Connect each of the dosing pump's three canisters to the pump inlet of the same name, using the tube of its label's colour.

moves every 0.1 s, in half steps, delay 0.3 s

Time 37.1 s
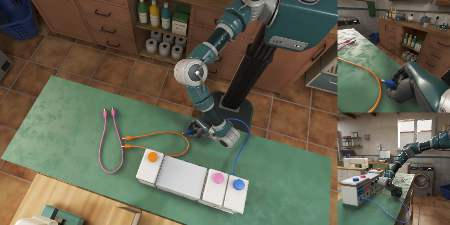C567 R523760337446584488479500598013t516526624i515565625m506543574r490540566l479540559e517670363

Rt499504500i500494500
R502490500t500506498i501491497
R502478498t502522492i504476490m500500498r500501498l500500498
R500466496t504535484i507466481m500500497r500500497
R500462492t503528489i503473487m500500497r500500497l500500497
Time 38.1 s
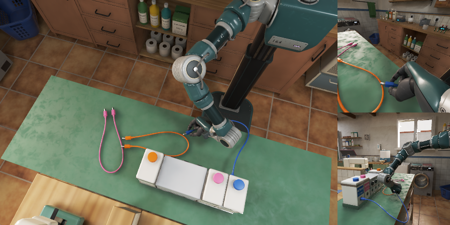C567 R522751334446584488479500598004t514531624i516558626m506544570r490540562l479540556e515663364

Rt501519493m500500497r500501497l500500498
hold
Ri503482493m500500497l500501498
hold
Rm500501498r499501499l500501499
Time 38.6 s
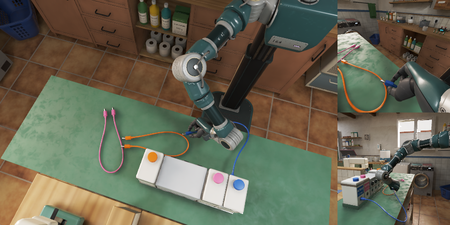C567 R522748332446584489479500598005t517531624i516558625m506544566r491541558l479541553e515663363

hold
R502498498500492500500
R500496486500478498500r500502499
R498492478502464498500
R496492474502454498500
R496492474502450498500e496472500
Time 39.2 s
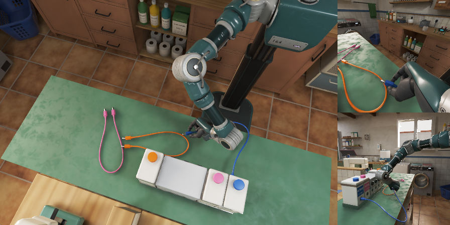C567 R522748332447584488477500597005t516532624i516559625m506545563r490542556l478542551e515662363

R496492474502448496500
R496492474502448496500
R494494474502448496500
R494494474502448498500e476494524
R494494472502448498500e468506534
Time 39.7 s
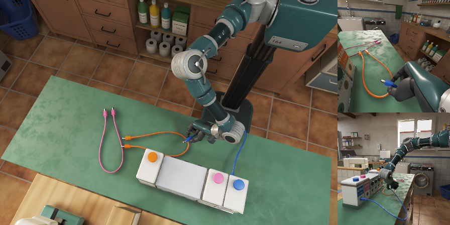C567 R521747325457585470442499582005t516532624i516559625m506545563r490543556l478542551e514657363

R494496472502450498500t502520493i504480492e468510536
R494496472502454498500t502524491i505476489e474498530
R494498470502462500500
R492502466502478500500t501520493i502480491l500500499
R492504470500490500500t501518494i503482493
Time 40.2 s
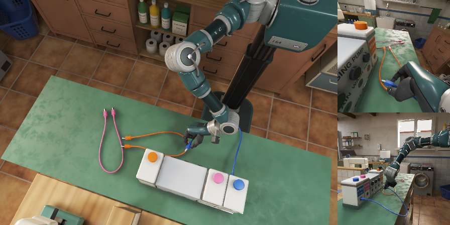C567 R519746316478587456410500544005t517532624i518559626m506545563r490543556l478542551e507655371

R498502484
hold
hold
R502498502
hold
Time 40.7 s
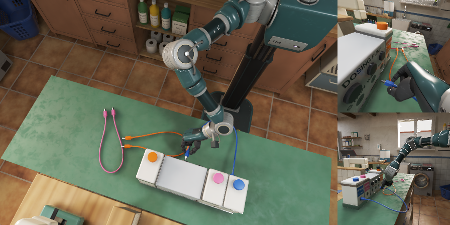C567 R517746310485588454405500531005t516532624i516558625m506545563r490544556l478542550e507654371

hold
hold
hold
hold
R500500490
R498502476
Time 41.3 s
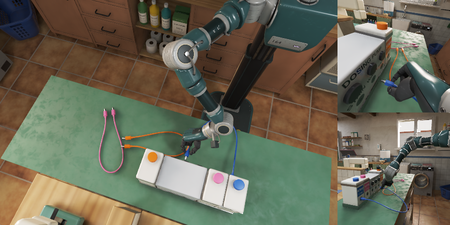C567 R517746310485588454405500531005t516532624i516558625m506545563r490544556l478542550e507654371

R498502472
R498500476
R498498484
R498496486
R500496488500502500500
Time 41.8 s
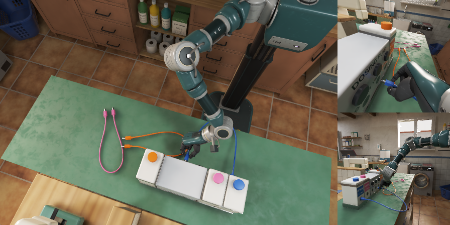C567 R516747305485588454405500531005t516532624i516558625m506545563r490544556l478542550e508655369

R500496488500506500500
R500498486500512500500
R500496482500516500500t501521493i504480492
R502496480500518502500t503524491i505476489
R504496482500518502500t504528488i505472486
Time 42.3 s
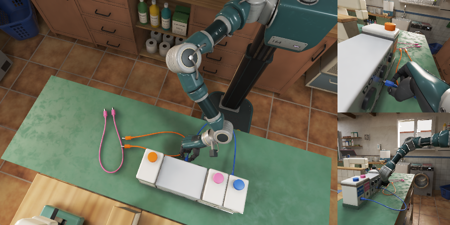C567 R516747302484588455406500533005t516532624i516559625m506545563r490544556l478542550e510656368

R504500480498514500500t506531486i505468483
R502502480498510500500t508534484i507464480
R504498482t510536482i509461477
R506494484i508461476
R504492486
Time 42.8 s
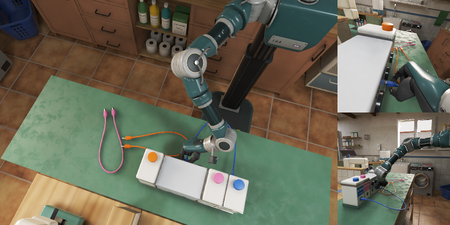C567 R515747299477588459412500547003t512534623i516560626m506545563r490544556l478542550e515658363

R500490490t510534482
R496494490
R496498492496498500500
R498498498496488500500t512533483i509459476
R498498504498480500500
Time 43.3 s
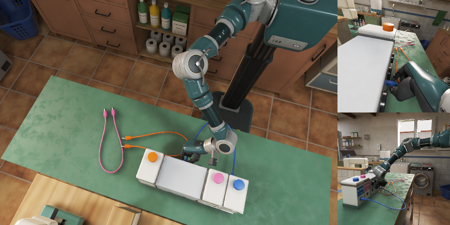C567 R515746298477588459412499548002t511536622i515561626m506545563r490544556l478542550e515658362

R498498510498474500500
R498498514498476500500
R500498514500484500500
R500498510
R502498508500498500500
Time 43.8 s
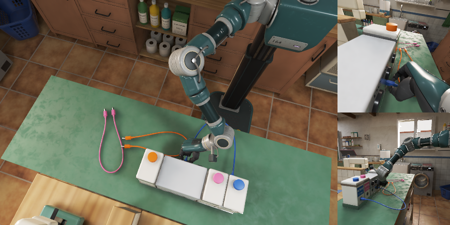C567 R515747299483588455406500535003t515535623i516560626m506545563r490544556l478542550e512657365

hold
hold
Rt503523491i505474489
Rt500504499i500495499
Rt500500499i500501500
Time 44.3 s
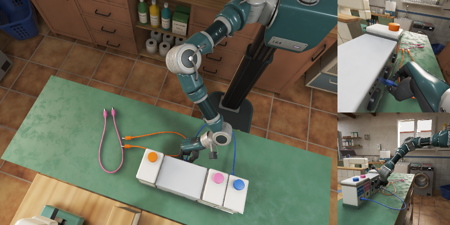C567 R515747300486588454405500530003t517534623i516560626m506545563r490544556l478542550e510656368

R500498508t500500499i500502500
Rt499500499i500503499
Rt500499500i500503500
Rt499495500i500507500m500499503r500498502l500499502
Rt498494500m500500504r500499504l500499503
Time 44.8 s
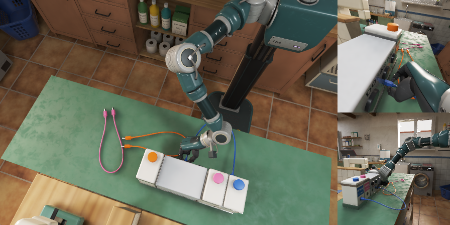C567 R515747301486588454405500531008t518530624i516561626m506545563r490544556l478542550e509656368

Rt498495501m500497506r500499505l501498506
Rt498499501i499501500m500499507r500500504l501499503
R504488504m500500504r500499503
R506466510m500501504r500500502l500500502
R504446526502504500500r500500502
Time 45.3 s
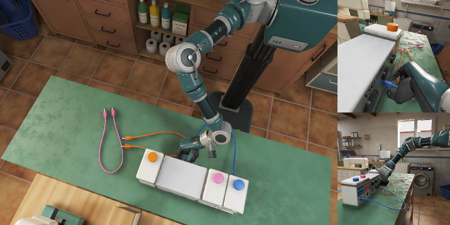C567 R514747301486588455405500531017t516524624i516568626m506543568r490542560l478540555e509656368

R495442556506514500500r500500502
R483456584510522498500m500501502r500500502l500500502e461484552
R471482596512528496500e459504559
R467516592514530494500r500499501
R477554570512528494500r500499501l501500501
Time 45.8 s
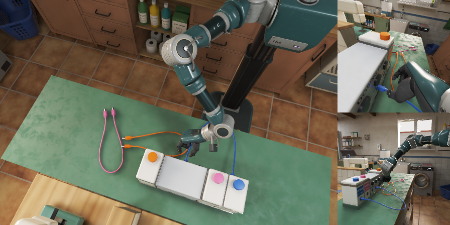C567 R513736311483589459408500538016t515525625i515569626m507543573r490542564l478540558e504650375

R491576546510522496500
R500576524508514498500r500499501
R502556512504508498500
R502530506
R502508504
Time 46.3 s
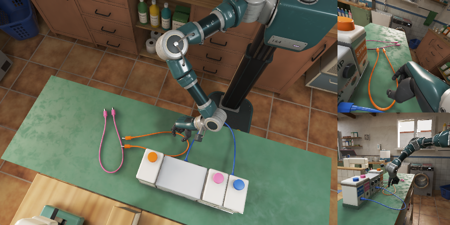C567 R508747326480593470417499556016t515525625i515568626m507544574r490541565l479540559e500655381

hold
hold
R510514496
R516530492
R516536494
